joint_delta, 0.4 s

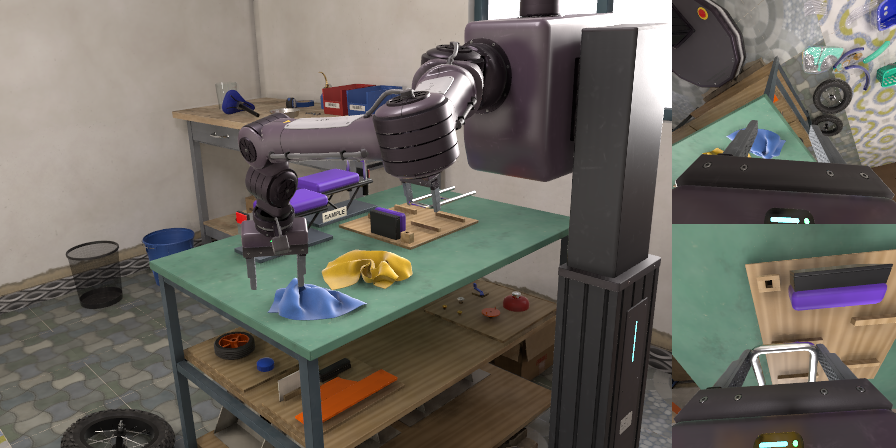R joints 91 25 -123 68 -69 3 -135, 566 -256 100, 1 -22 -97, 100 1 1, 91. L joints 99 126 -108 123 -69 -1 52, 274 464 181, 26 -14 -95, 56 83 3, 74. Torso joints 756. Base. Camera -602 1050 630, 73 -61 -32, -65 -76 -5

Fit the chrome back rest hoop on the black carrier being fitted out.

R530560511625475466551488 L500498499499500500500500 B500500500
